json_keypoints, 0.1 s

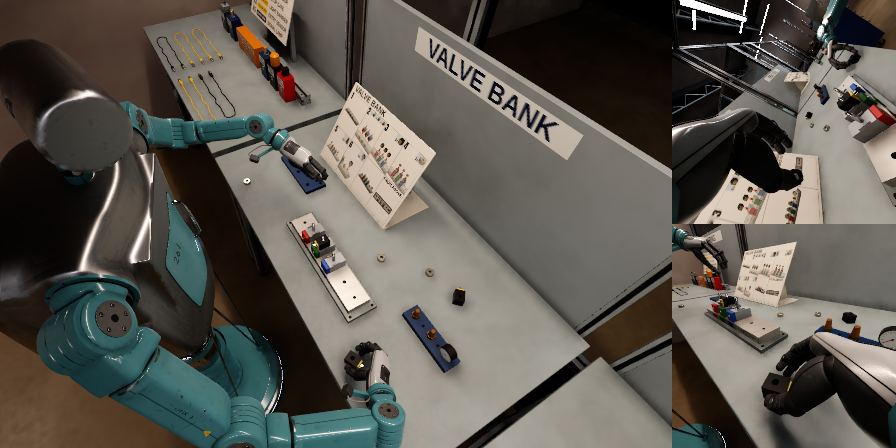R 456 -249 29, -41 53 -74, 79 62 0, 37, tips 15 21 125, 24 73 125, 6 73 125. L 480 259 173, 50 -19 -84, -45 78 -44, 35, tips 15 -22 124, 24 -71 125, 7 -72 126. Base. Camera 328 -525 977, 16 59 -79, 97 -26 0
{"right": {"points": [505.2, -312.5, 118.3, 433.0, -266.9, 29.2, 478.2, -231.6, 29.2], "thumb": [15.4, 20.8, 124.6], "index": [23.7, 73.2, 125.2], "middle": [6.4, 73.0, 125.3]}, "left": {"points": [419.4, 281.2, 273.9, 467.7, 280.0, 160.7, 492.2, 237.5, 184.8], "thumb": [15.3, -22.0, 124.2], "index": [23.7, -71.5, 125.3], "middle": [6.7, -71.7, 125.6]}, "base": [0.0, 0.0, 0.000]}

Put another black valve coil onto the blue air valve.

{"right": {"points": [503.8, -310.1, 113.3, 435.4, -261.5, 24.2, 472.9, -232.2, 24.2], "thumb": [15.3, 26.4, 124.6], "index": [23.7, 69.5, 125.2], "middle": [6.5, 68.3, 125.2]}, "left": {"points": [419.2, 281.3, 274.1, 467.5, 280.1, 160.9, 492.0, 237.6, 185.0], "thumb": [15.4, -21.8, 124.2], "index": [23.6, -71.2, 125.2]}, "base": [0.0, -0.1, 0.000]}
